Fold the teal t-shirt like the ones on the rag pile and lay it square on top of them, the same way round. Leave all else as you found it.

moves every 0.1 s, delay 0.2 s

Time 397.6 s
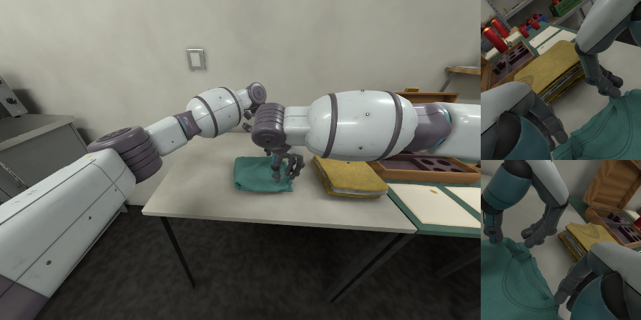C535 R540589364500600500585500553036t522530653i530586655m506586655e623524305 L540590399500600499402500522036t521470653i530414654m506414654e436548333 E503535

R498512501e496494502 L499513501501500499500
R498513501e496494502 L500513501
R498514500e494496503 L499513500
R498512501e494495503 L499512500
R499510501e495493502 L499511500
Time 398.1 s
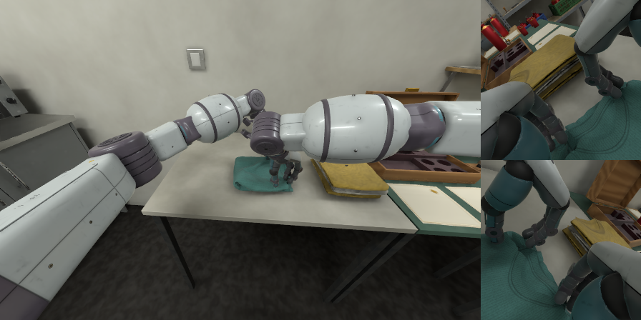C535 R539595364500600500585500553036t522530653i530586655m506586655e621521306 L540596399500600500402500522036t521470653i530414654m506414654e435551333 E503535

R500506501 L500507501
R500502500500499500500 L500502501
hold
hold
hold
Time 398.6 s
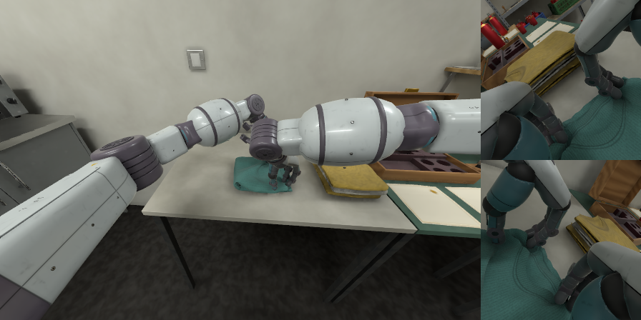C535 R539599365500600500584500554036t522530653i530586655m506586655e619519307 L540600399500600500402500522036t521470653i530414654m506414654e435553333 E503535

Ri501500500
hold
Lt500500501
R500502500 L500501500
R500503500 L500503500
L500504500
R500503501 L500505500
R500503501i499500500 Lt500501500
L500504501
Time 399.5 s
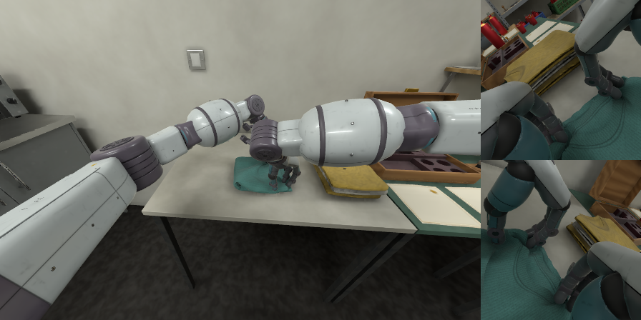C535 R539599365500600500584500554036t522530653i530586655m506586655e620519307 L540600399500600500402500522036t521470654i530414654m506414654e435554333 E503535

R500503501 L500505501
R500504500 Lt500501499
R500504500
hold
Lt501501500
Lt501502500
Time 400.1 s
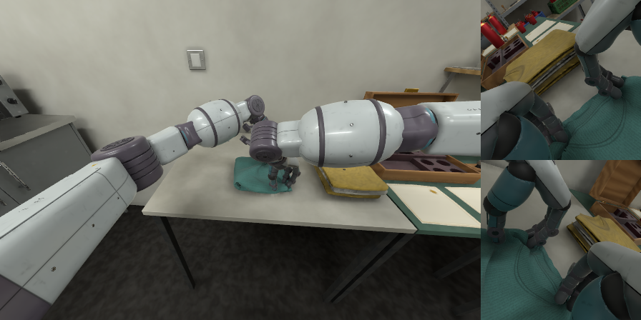C535 R539600365500600501584499554036t522530653i529586655m506586655e620520307 L540600399500600500402500522036t521470653i530414654m506414654e435554333 E503535

Lt501498500i500502500m500501500
Ri501500500 Lt501494499i500505499m500502499
Lt501492499i500506499m500503499
Li500504499
Rt499500501 Lt500496500
R500504501t500502500i500498500m500497500 L501504500t501493499i500504499m500503500
Rt500505500i500496500m500494500 L501505500t502483496i500510498m500506499
Rt500506500 Lt503474491i499516495m500510497
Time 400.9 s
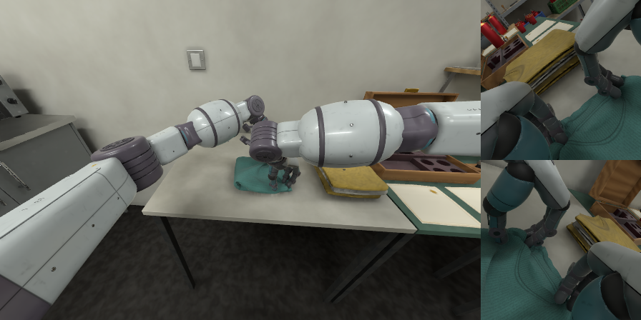C535 R539600365501600501584499554036t522530653i530586654m506586655e620520307 L540601399500600500402500522027t522465652i530419654m506417654e435554333 E503535

Ri500496500m500494500 L500505501t503476492i499515495m500509497
Rt500505500i500496500m500494500 L500504501i500511496m500508498
Rt500505499i500496500m500494499 L500503501t501487496i500511497
Rt500506499i500495500m500494499 L500504501t501486495i500512496m500505499
Ri500495500m500494500 L500505501t501485495i499514496m500505499
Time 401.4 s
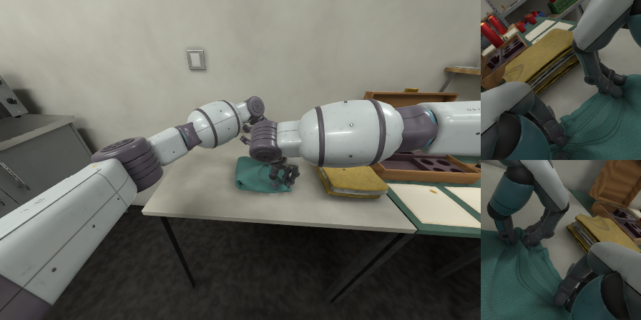C535 R539600365501600501584499554025t522535654i530583654m506579655e619520307 L540601399500600500402500522002t523449648i529428651m506426651e435555333 E503535

R500505500i500495500 Lt501484494i499515495m500506499
Rt500503500i500495500m500495500 L500505501t501483494
Rt500504500i500499500m500494500 L500506501t502482493i500516494m501507498
R500504501m500494500 Li500517494
Rt499505500m500494500 Lt502481493i500518494m500507498
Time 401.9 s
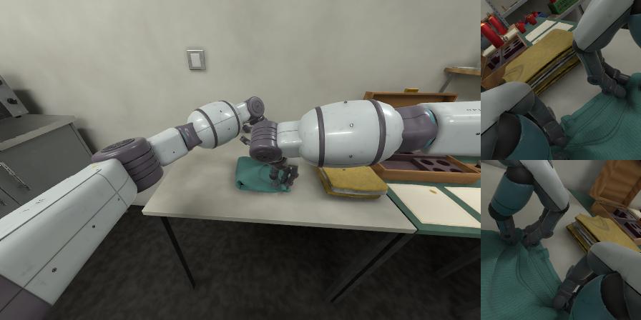C535 R539600365501600501584499554014t522540653i530578655m506571655e620520307 L540601399501600500402500522000t523449649i529428653m506429652e435555333 E503535

R500505501t499505500m500493499
Rt499506500m500493499 Lt502480492m500507497
Rt500507499 Lt502479492i500519493m501508497
Rt500512497i500493499m500494497 Lt502479491
Rt502523492i499485496m501490495 L499506501
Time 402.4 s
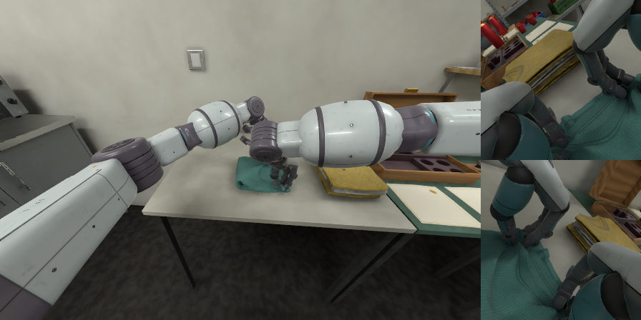C535 R539600365500600501584499554009t522542654i530578655m506566656e620520307 L540601399501600500402501522000t523449650i529428654m505430653e435555333 E503535

R500504501t503533486i499479492m501486492 L499506501i499520492m500508496
Rt503532486i499481493 Lt502478491
R500504500i500483493
R500504500
Lm501508497
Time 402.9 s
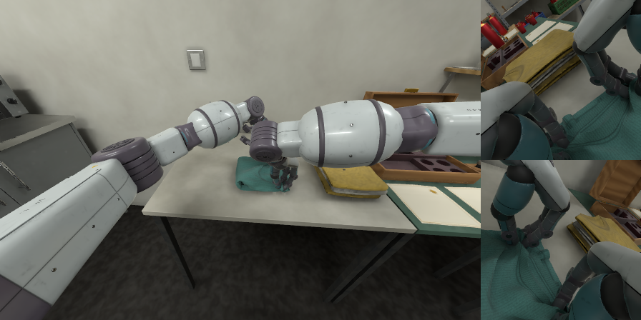C535 R539600365500600501584499554000t523549653i529572653m504562655e620520307 L540601399501600500402501522000t523449650i531429654m506431653e435555333 E503535

hold
R500505501
Lm500509496
R500504501 L500506501
Lt501477490
Li498521492
L499506501
R500505501
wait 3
